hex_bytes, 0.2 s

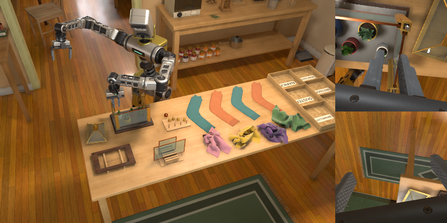R -720 1134 1703, -10 96 -27, 78 24 57, 110. L -297 1247 1344, 1 100 -3, -97 0 -24, 22. Base. Camera 1449, 2 69 72, 100 -3 0

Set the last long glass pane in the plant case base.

8008008008008008000009D76577747E48A1A01CDB800800800
